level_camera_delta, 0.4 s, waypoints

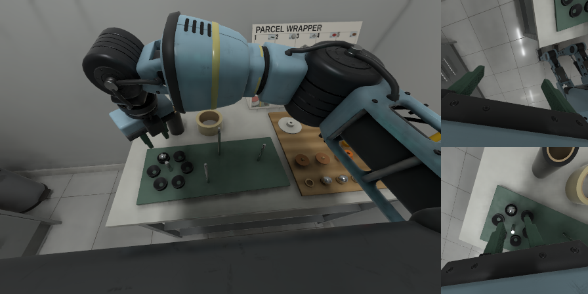R -171 311 250, -12 98 13, 73 0 68, 37. L -420 178 64, 0 100 0, 91 0 -41, 110. Base. Head -5 54. Camera 439, 0 81 58, 100 0 0

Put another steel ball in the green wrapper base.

R607475468485526489500 L501500500 B500500500
